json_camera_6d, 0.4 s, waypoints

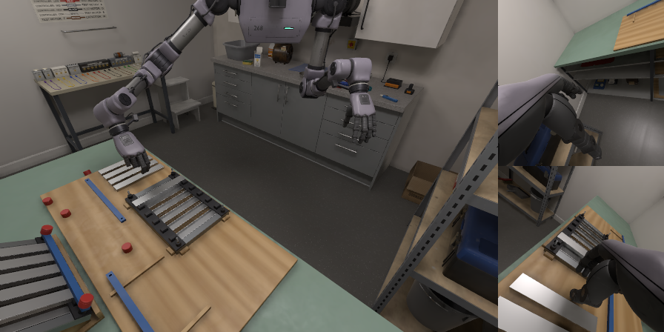R -406 3 907, -2 80 60, 75 41 -52, 33, tips 15 22 124, 23 71 125, 5 71 126, -11 40 66, -27 38 60. L 377 -126 887, -2 80 60, -6 -60 80, 96, tips 15 12 123, 26 -105 124, 5 -106 125, -16 -106 122, -40 -102 103. Base. Camera 634, 2 -80 -60
{"right": {"position": [-0.406, 0.003, 0.907], "rotation": [0.667, -0.432, 0.608, 0.745, 0.412, -0.525], "gripper": 0.033, "thumb": [0.015, 0.022, 0.124], "index": [0.023, 0.071, 0.125], "middle": [0.005, 0.071, 0.126], "ring": [-0.011, 0.040, 0.066], "little": [-0.027, 0.038, 0.060]}, "left": {"position": [0.377, -0.126, 0.887], "rotation": [-0.998, 0.020, -0.062, -0.062, -0.596, 0.801], "gripper": 0.096, "thumb": [0.015, 0.012, 0.123], "index": [0.026, -0.105, 0.124], "middle": [0.005, -0.106, 0.125], "ring": [-0.016, -0.106, 0.122], "little": [-0.040, -0.102, 0.103]}, "base": [0.000, 0.000, 0.000]}

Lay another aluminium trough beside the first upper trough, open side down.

{"right": {"position": [-0.431, 0.010, 0.942], "rotation": [0.667, -0.434, 0.605, 0.745, 0.411, -0.526], "gripper": 0.034, "thumb": [0.015, 0.022, 0.124], "index": [0.022, 0.071, 0.125], "middle": [0.005, 0.071, 0.126], "ring": [-0.011, 0.040, 0.065], "little": [-0.027, 0.037, 0.060]}, "left": {"position": [0.377, -0.126, 0.888], "rotation": [-0.998, 0.023, -0.060, -0.062, -0.595, 0.801], "gripper": 0.096, "thumb": [0.015, 0.012, 0.123], "index": [0.026, -0.105, 0.124], "middle": [0.005, -0.106, 0.125], "ring": [-0.016, -0.106, 0.122], "little": [-0.040, -0.102, 0.103]}, "base": [0.000, 0.000, 0.000]}
